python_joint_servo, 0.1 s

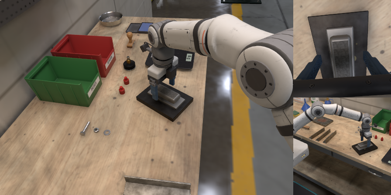R joints -40 50 63 0 67 -22, 587 440 60, 0 0 -100, 88 -47 0, 88. Torso joints 495. Camera 41 330 590, 66 22 -71, 24 -97 -8
arm.servo_j([-0.696, 0.875, 1.094, -0.002, 1.173, -0.383])
arm.gripper.move(0.088)
torso.move(0.495)

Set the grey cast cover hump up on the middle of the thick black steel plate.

arm.servo_j([-0.692, 0.825, 1.090, -0.002, 1.227, -0.387])
arm.gripper.move(0.110)
